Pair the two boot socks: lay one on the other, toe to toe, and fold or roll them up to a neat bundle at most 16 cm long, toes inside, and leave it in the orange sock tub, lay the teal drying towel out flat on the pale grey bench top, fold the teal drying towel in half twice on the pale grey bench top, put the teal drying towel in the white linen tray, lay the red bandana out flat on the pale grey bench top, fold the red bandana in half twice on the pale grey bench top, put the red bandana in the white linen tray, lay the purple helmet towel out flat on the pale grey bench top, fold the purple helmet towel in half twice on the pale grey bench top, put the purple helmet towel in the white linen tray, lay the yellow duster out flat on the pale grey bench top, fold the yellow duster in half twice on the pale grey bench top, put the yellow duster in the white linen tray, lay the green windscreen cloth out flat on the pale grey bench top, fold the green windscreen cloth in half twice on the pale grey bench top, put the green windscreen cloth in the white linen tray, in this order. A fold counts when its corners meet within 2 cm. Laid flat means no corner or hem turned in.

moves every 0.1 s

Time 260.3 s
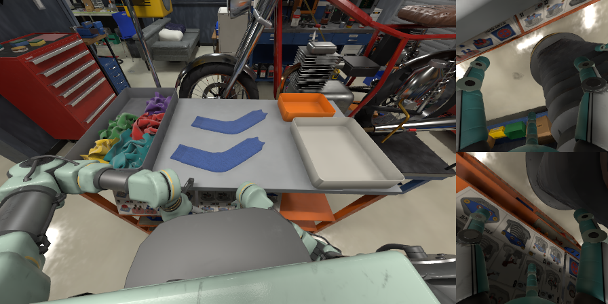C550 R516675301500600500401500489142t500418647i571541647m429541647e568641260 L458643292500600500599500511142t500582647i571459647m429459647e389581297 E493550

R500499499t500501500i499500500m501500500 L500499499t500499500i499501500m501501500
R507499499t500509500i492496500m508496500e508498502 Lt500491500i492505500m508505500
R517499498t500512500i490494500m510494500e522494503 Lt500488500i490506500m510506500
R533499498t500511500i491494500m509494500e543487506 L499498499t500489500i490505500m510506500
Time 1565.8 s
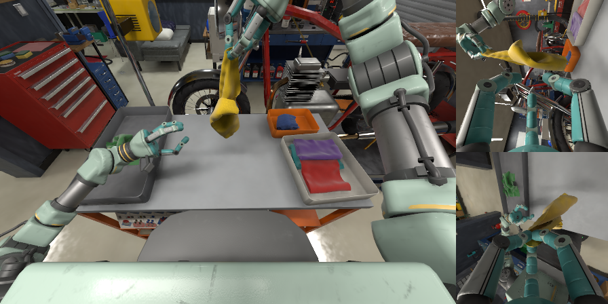C552 R500535350446584499574547451001t500493646i507503645m491505646e572536322 L460587338591485539531586460041t500529647i524486647m475486647e374608253 E500552

L506488490506497507500t500511500i510494500m490494500
L511481486510494512500t500512500i511494500m489494500
L515477484512493515500
L516476486513492515500
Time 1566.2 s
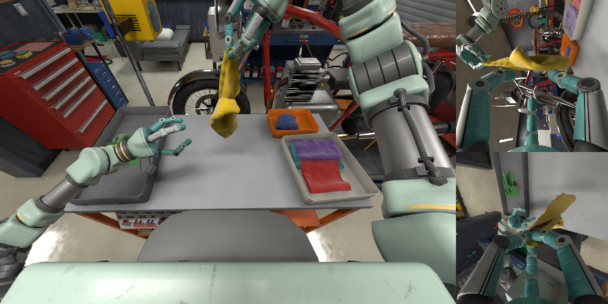C552 R500535350446584499574547451001t500493646i507503645m491505646e572536322 L463582335590493543522593471065t500541647i535480647m465480647e369602254 E500552

L517479490512493514500
L516481491511495512500e481448521
L516484491510497510500e492472518
L513486494509496509500e504501511
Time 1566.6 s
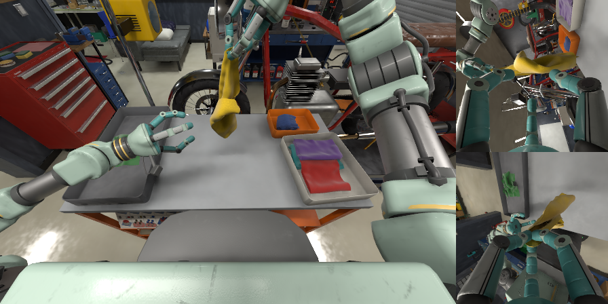C552 R500535350446584499574547451001t500493646i507503645m491505646e572536322 L468577332588499548511598483067t500541647i536479647m464479647e362585259 E500552

L512489497508496508500
L511489501507494508500
L514488501508494509500
L520487502511493512500
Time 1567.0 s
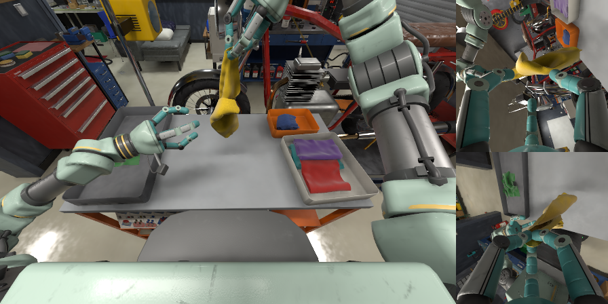C552 R500535350446584499574547451001t500493646i507503645m491505646e572536322 L471574332586502552503600491067t500541647i536479647m464479647e366592262 E500552

L526485507513492514500
L531484514513491515500
L530486518511492513500
L524489517508494510500
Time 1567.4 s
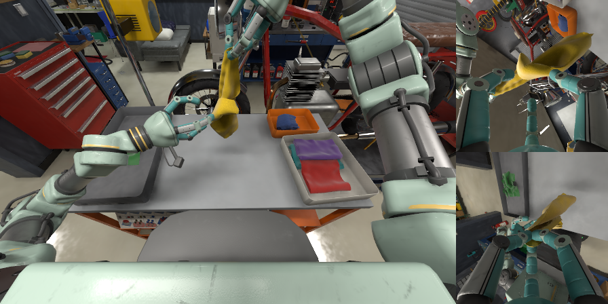C552 R500535350446584499574547451001t500493646i507503645m491505646e572536322 L480569337579507561486599506067t500541647i536479647m464479647e378601275 E500552

L516493511506496506500
L508496505503498503500
hold
hold
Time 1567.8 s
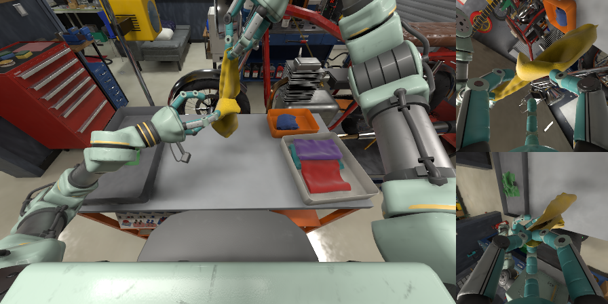C552 R500535350445584499574547451001t500493646i507503645m491505646e572536322 L483568339577508563483598509067t500541647i536479647m464479647e383603281 E500552

hold
hold
hold
L501498499
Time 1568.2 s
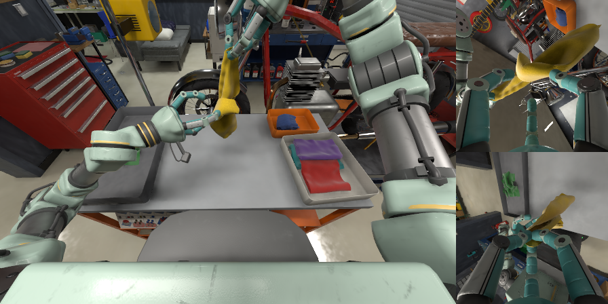C552 R500535350445584499574547451001t500493646i507503645m491505646e572536322 L483569339577508563483598509067t500541647i536479647m464479647e383603282 E500552

hold
hold
hold
hold
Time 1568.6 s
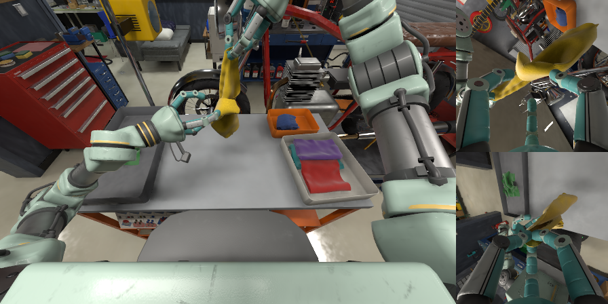C552 R500535350445584499574547451001t500493646i507503645m491505646e572536322 L483568340577508563483598509067t500541647i536479647m464479647e383603282 E500552

hold
hold
hold
hold
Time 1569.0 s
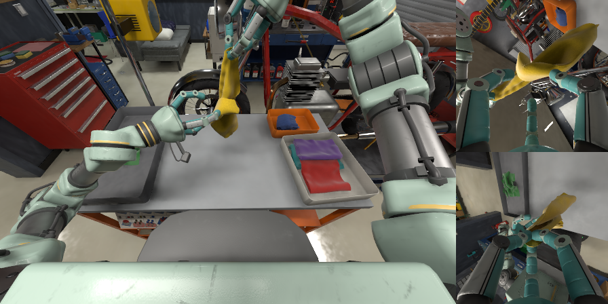C552 R500535350445584499574547451001t500493646i507503645m491505646e572536322 L483568340577508563483598509067t500541647i536479647m464479647e383603282 E500552

hold
hold
hold
hold
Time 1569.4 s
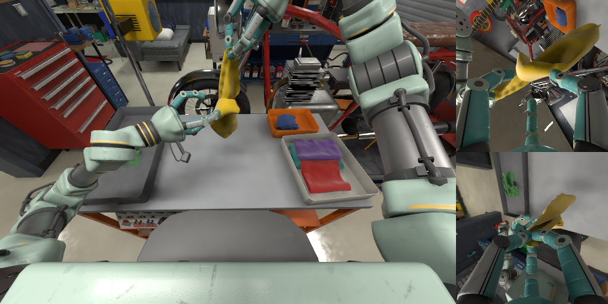C552 R500535350445584499574547451001t500493646i507503645m491505646e572536322 L483568340577508563483598509067t500541647i536479647m464479647e383603282 E500552

hold
hold
hold
hold
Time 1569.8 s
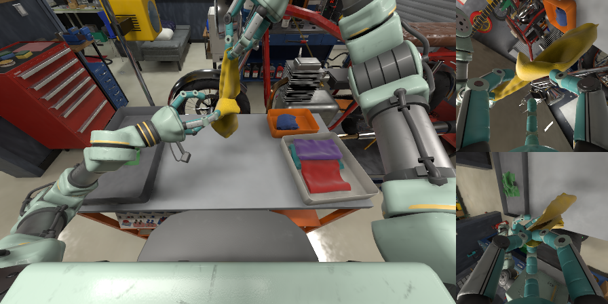C552 R500535350445584499574547451001t500493646i507503645m491505646e572536322 L483568340577508563483598509067t500541647i536479647m464479647e383603282 E500552

hold
hold
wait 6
L503499499
L505500500
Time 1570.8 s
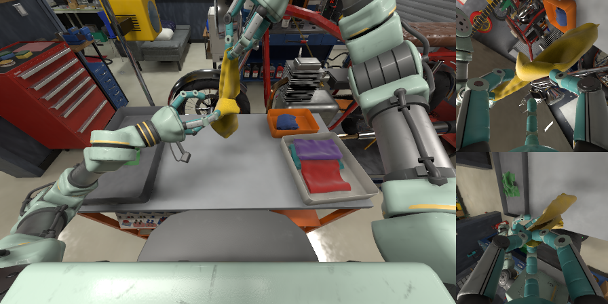C552 R500535350445584499574547451001t500493646i507503645m491505646e572536322 L483568340577508563483598509067t500541647i536479647m464479647e383603282 E500552

L509500501
L511501502
L513501502
L513501502
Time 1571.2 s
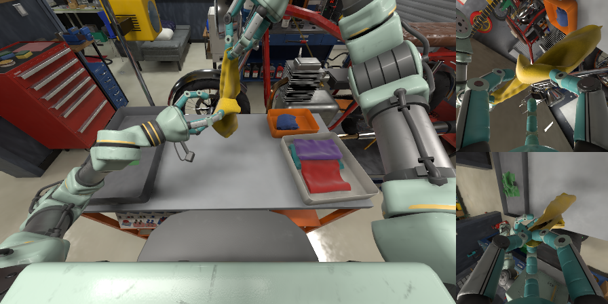C552 R500535350445584499574547451001t500493646i507503645m491505646e572536322 L486569340577508563483598509067t500541647i536479647m464479647e386604284 E500552

L513501501
L511500501
L510500501
L508500500
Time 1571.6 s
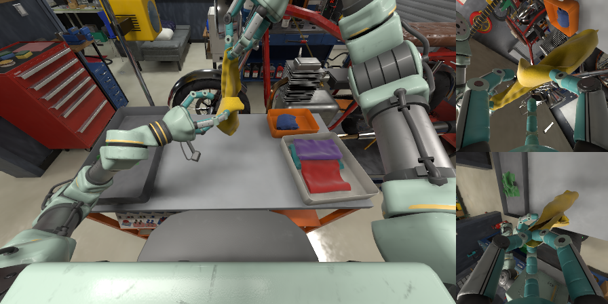C552 R500535350445584499574547451001t500493646i507503645m491505646e572536322 L489570341577508563482598509067t500541647i536479647m464479647e390606286 E500552

hold
hold
L501499499
hold
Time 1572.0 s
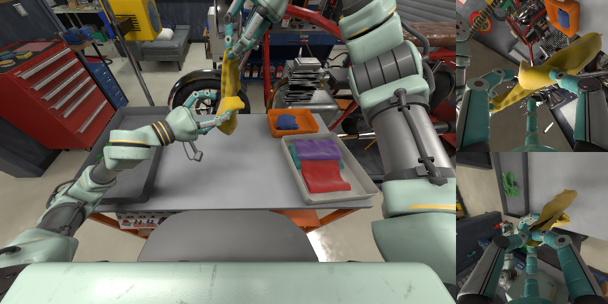C552 R500535350445584499574547451001t500493646i507503645m491505646e572536322 L490570341577508563483598509067t500541647i536479647m464479647e391607287 E500552

hold
L500498499t500494500i495503500m505503500
L500498500t500488500i489506500m511506500
L500497500t500488500i489506500m511506500
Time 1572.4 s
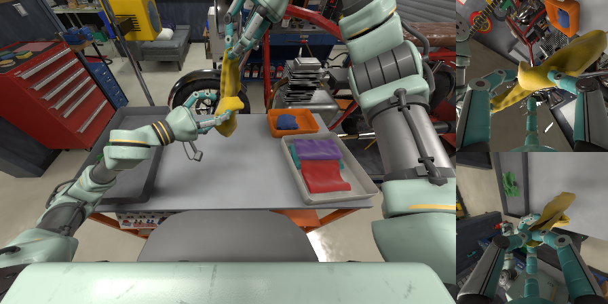C552 R500535350445584499574547451001t500493646i507503645m491505646e572536322 L490570342577508563483598509057t500536647i532482647m468482647e391607287 E500552

L500497500t500488500i489506500m511506500
L500497500t500498499i497502499m503502499
Lt500494498i492505497m508504497
L500498500t500499500i499501500m501501500
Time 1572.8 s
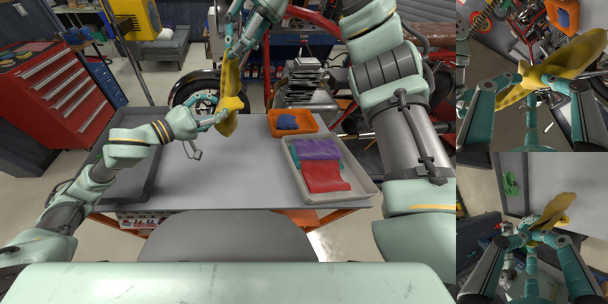C552 R500535350445584499574547451001t500493646i507503645m491505646e572536322 L490569342577508563483598509038t500527646i523486647m477487646e391606287 E500552

Lt500496500i495503499m505503499
Lt500494499i493504498m507504498
Lt500501500i500500501m500500501
Lt500498499i497502499m503502499
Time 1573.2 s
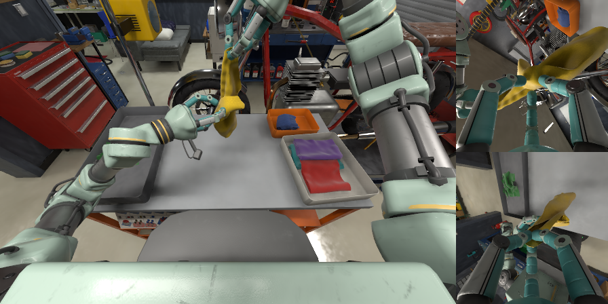C552 R500535350445584499574547451001t500493646i507503645m491505646e572536322 L490569342577508563483598509024t500521645i517490645m483490645e391606287 E500552

Lt500503502i503498502m497498502
Lt500498500i498501499m502501499
L501498499t500498501i498501501m502501501
Lt500496500
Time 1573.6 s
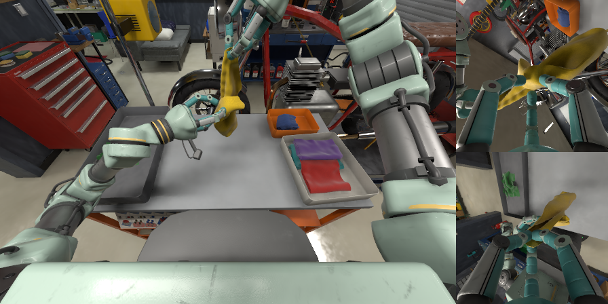C552 R500535350445584499574547451001t500493646i507503645m491505646e572536322 L490569342577508563483598509025t500522646i517490646m483490645e391606287 E500552

Lt500496500i498501501m502501501
Lt500496500i497502500m503502500
Lt500496500i496502500m504502500
Lt500496500i496502500m504502500
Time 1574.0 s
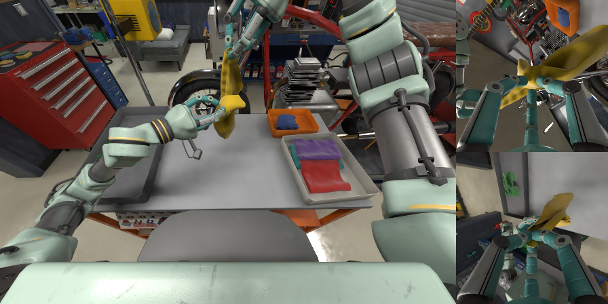C552 R500535350445584499574547451001t500493646i507503645m491505646e572536322 L490569343577508563483598509017t500517646i514492646m486492646e391606287 E500552

Lt500496500i496502500m504502500
Lt500496500i496502500m504502500
Lt500496500i496503500m504502500
Lt500496500i496503500m504503500
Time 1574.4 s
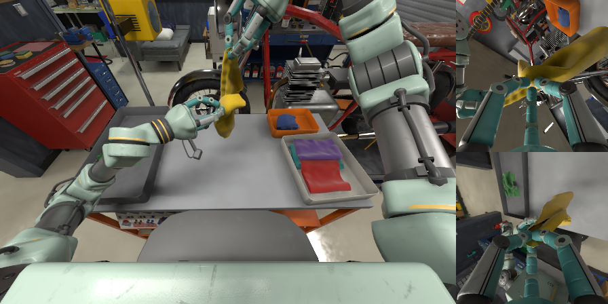C552 R500535350445584499574547451001t500493646i507503645m491505646e572536322 L490569343577508563483598509007t500512646i510494647m490494647e391606287 E500552

Lt500496500i496503500m504503500
L501499499t500495500i495502500m504503500
Lt500495500i495502500m505503500
L501498500t500495500i494503500m505503500
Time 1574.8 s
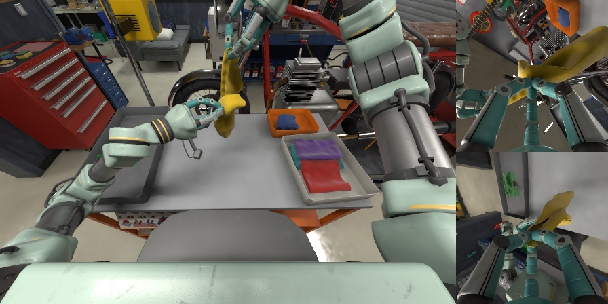C552 R500535350445584499574547451001t500493646i507503645m491505646e572536322 L490569343577508563483598509000t500509647i507496648m493496647e391606287 E500552

Lt500494500i493504499m507504499
L500498500t500493499
Lt500495497i493504496m507504496
L499498500t500490495i487507493m513507493
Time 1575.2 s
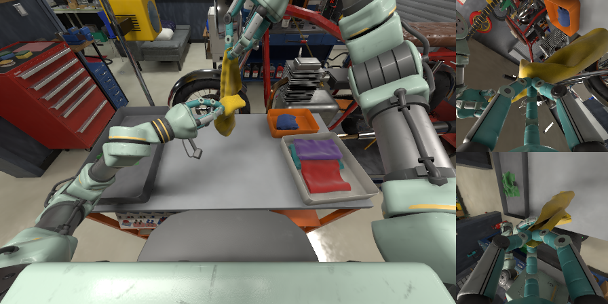C552 R500535350445584499574547451001t500493646i507503645m491505646e572536322 L490569343577508563483598509000t500507649i506496650m493496650e391606287 E500552

Lt500487493i483510489m517510489
Lt500486493i482510489m518510489
L501498499
hold
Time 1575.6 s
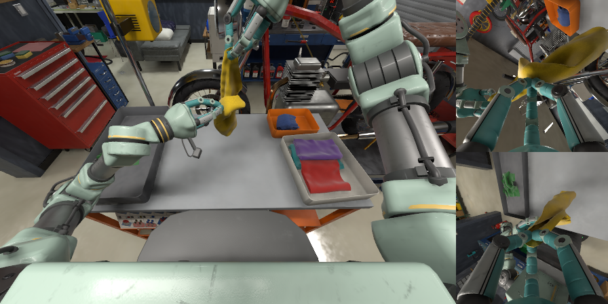C552 R500535350445584499574547451001t500493646i507503645m491505646e572536322 L490569343577508563483598509000t500506648i505497649m494497649e391605288 E500552

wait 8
L501499498t500491495i487508491m513508491
L501499497t500510499i506497497m495497497
L501500496t500531500i525486499m475485499
L500500496t500536500i529483499m473484499
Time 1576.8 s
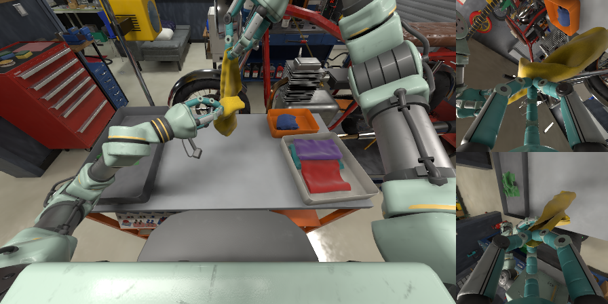C552 R500535350445584499574547451001t500493646i507503645m491505646e572536322 L490569343577508563483598509011t500516648i511494647m489494647e391605287 E500552

L500500496t500526499i528483499m472483499
L500501496t500513498
L501501495m491495499
L502501495
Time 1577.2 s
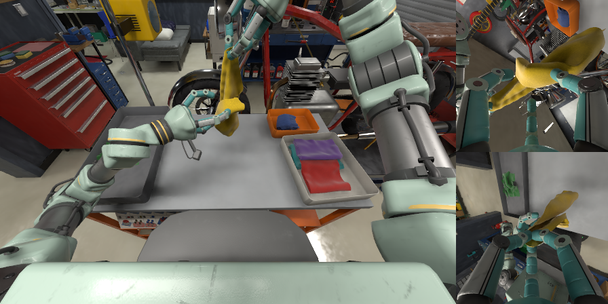C552 R500535350445584499574547451001t500493646i507503645m491505646e572536322 L489570342577508563483598509071t500544647i537478646m463478646e391606287 E500552

L502501495
hold
hold
hold
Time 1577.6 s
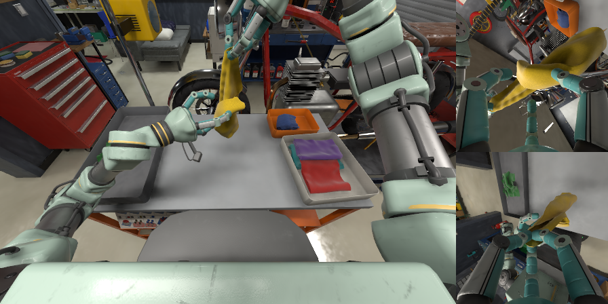C552 R500535350445584499574547451001t500493646i507503645m491505646e572536322 L490570341577508563483598509073t500544647i539478646m462478646e391607286 E500552

hold
L502499500
L504499501
L506499503
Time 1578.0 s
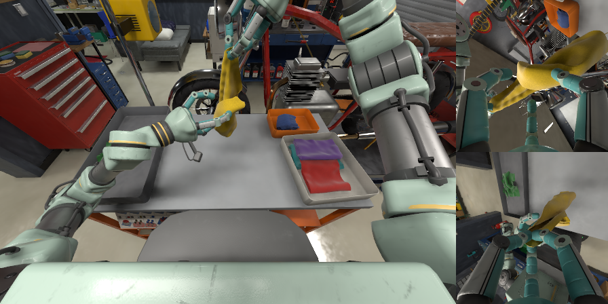C552 R500535350445584499574547451001t500493646i507503645m491505646e572536322 L490570341577508563483598509073t500544647i539478646m462478646e391607286 E500552

L508499504
L508499505
L508499506
L507499504
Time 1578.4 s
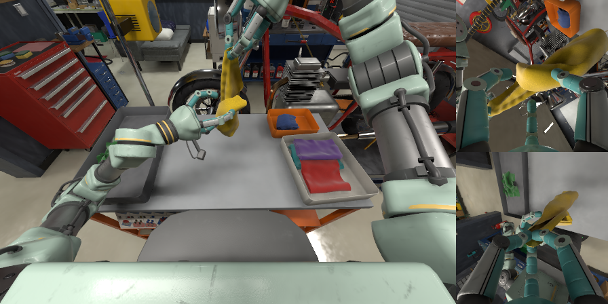C552 R500535350445584499574547451001t500493646i507503645m491505646e572536322 L492570343577508563483598509073t500544647i539478646m462478646e394607288 E500552

L506499503
hold
hold
hold
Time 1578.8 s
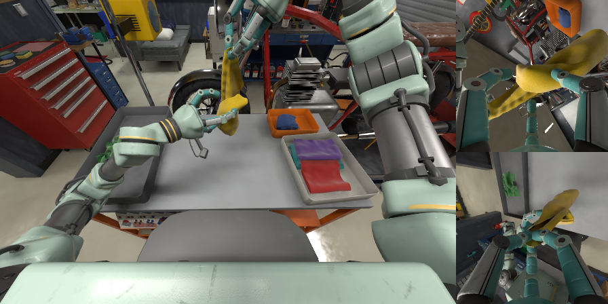C552 R500535350445584499574547451001t500493646i507503645m491505646e572536322 L494571344577508563483598509073t500544647i539478646m462478646e395608289 E500552

hold
hold
hold
hold
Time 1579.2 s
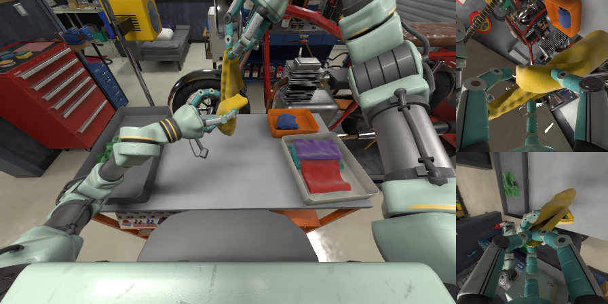C552 R500535350445584499574547451001t500493646i507503645m491505646e572536322 L494571344577508563483598509073t500544647i539478646m462478646e395608289 E500552

hold
hold
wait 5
Lt500496500i497502500m504502500
Lt500495500i496503500
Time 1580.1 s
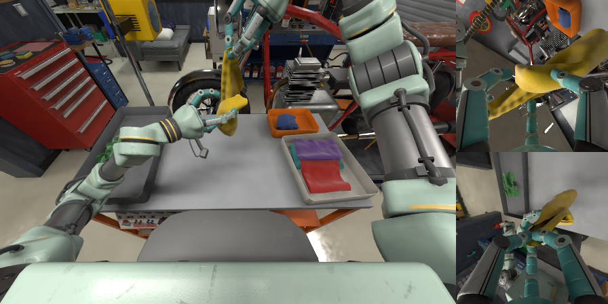C552 R500535350445584499574547451001t500493646i507503645m491505646e572536322 L494571344577508563483598509070t500543647i538478646m463479647e395608289 E500552

Lt500495500m504502500
L501498499t500495500i496502500m504503500
Lt500495500i496502500m504503500
Lt500495500i496502500m504503500
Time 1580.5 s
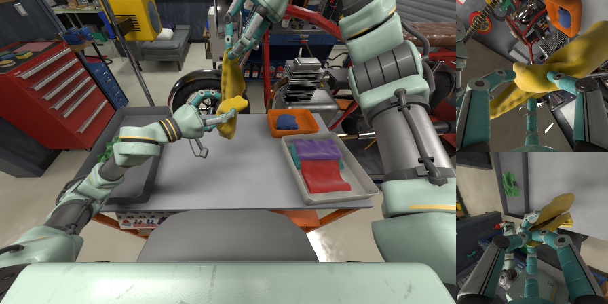C552 R500535350445584499574547451001t500493646i507503645m491505646e572536322 L494570345577508563483598509059t500536647i533481646m467482647e395608289 E500552

Lt500495500i496502500m504502500
L501498498t500495500i496502500m504502500
Lt500495500i496502500m504502500
Lt500495500i496502500m504502500
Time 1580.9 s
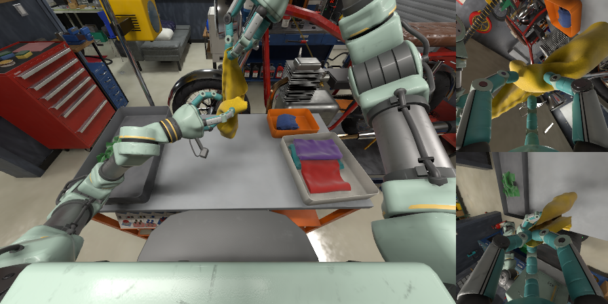C552 R500535350445584499574547451001t500493646i507503645m491505646e572536322 L494570344577508563483598509049t500531647i529483646m471484647e395608290 E500552

L501498499t500495500i496502500m504502500
Lt500495500i496502500m504502500
L501498500t500495500i496502500m504502500
Lt500495500i496502500m504502500
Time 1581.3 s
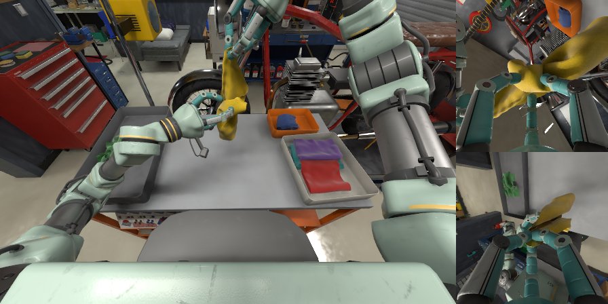C552 R500535350445584499574547451001t500493646i507503645m491505646e572536322 L494570345577508563483598509037t500524647i524486646m476486647e395607290 E500552

L501498499t500495500i496502500m504502500
Lt500495500i496503500m504503500
Lt500495500i496503500m504503500
L501498498t500495500i496503500m504503500
